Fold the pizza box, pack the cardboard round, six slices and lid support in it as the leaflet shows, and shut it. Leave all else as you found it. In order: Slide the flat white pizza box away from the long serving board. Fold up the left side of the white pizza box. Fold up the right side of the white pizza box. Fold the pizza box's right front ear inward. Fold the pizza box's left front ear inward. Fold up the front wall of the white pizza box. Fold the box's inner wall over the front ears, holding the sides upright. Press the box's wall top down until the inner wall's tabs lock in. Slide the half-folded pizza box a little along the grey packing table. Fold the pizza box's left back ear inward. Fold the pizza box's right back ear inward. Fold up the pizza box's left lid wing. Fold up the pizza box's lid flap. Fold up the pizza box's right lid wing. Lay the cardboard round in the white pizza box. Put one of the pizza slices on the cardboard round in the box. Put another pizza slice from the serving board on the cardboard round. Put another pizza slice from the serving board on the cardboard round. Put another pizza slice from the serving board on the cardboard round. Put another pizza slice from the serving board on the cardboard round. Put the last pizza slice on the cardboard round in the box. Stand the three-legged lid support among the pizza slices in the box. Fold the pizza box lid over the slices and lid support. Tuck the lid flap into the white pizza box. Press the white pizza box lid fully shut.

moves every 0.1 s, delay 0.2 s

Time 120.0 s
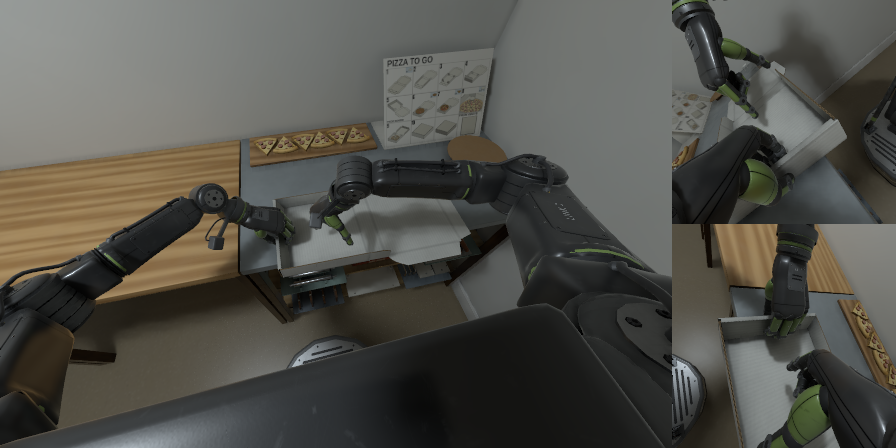C557 R498629329523596485419527551071t515488623i515605624m506544575r490540566l478539560e583573317 L461646328502600500401502486015t515459623i520429625m504430625r487432621l473433609e396586265 E487556

R482493525502482504500 L501500500500499506500
R481492526502482504500
R484493521502485503500e482493507
Re491495504
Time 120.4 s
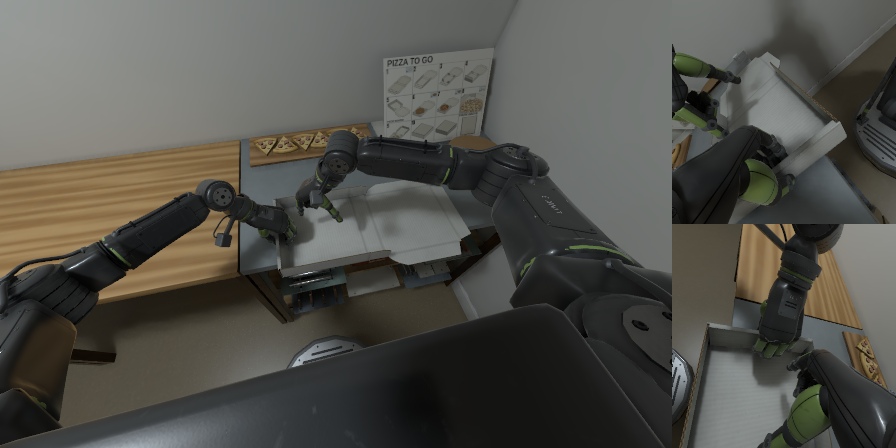C557 R489626342521598493406522528072t515487623i515605624m506544575r490540566l478539560e574571320 L461645328494600500401494485015t516460623i520430625m504430624r487433621l473433609e397585268 E487556

R499499501 L500500500500500501500
hold
hold
Lt503473486i500516496m500508498r501505499
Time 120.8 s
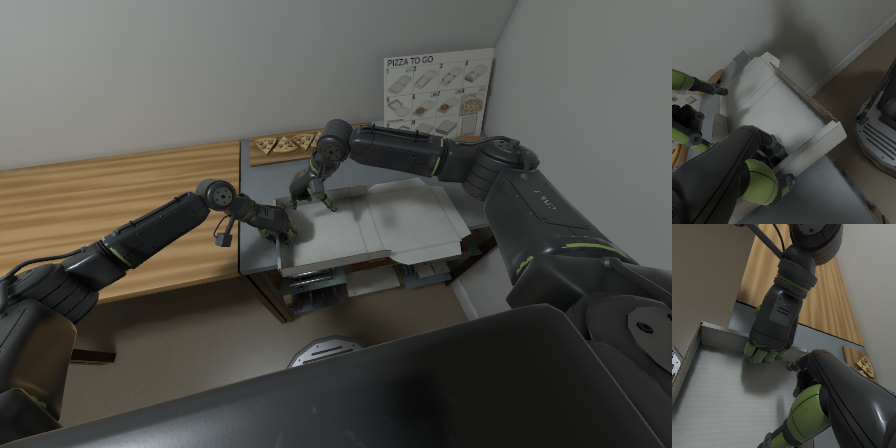C557 R487625344520598496405521522072t515487623i515605624m506544575r490540566l478539560e573570321 L461645328494600500401494486015t516460623i520430625m504430624r487433621l473433609e397585268 E487556

Lt502478490i501513497m500507499
Lt501482492i501511498m500506499r500504499
Lt501484493i500509498m500505499
Lt500486494m500504499r500503499
Lt500487495i500508498
L499500499t500488496i500507499m500503500
Lt500488496i500506499
Lt500485494i500508498m500503499
Lt502474488i499514497m500507498r500504499
L499500499500500500500t503468484i499517495m500508497r500505499
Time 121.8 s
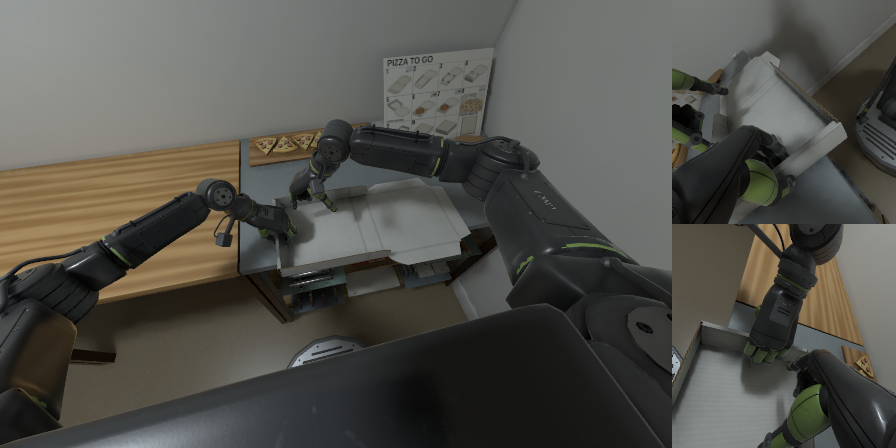C557 R487626344520598496405521522072t515487623i515605624m506544575r490540566l478539560e573570320 L461645328494600500401494485016t516462623i521430625m504431625r488434621l473433609e397585268 E487556

L499500499500500497500t503468483i499518495m500509497l500501500
L499500498501500493500
L499500498502500491500r501506498
L499500499502500492500t503470484
L500499500501500495500
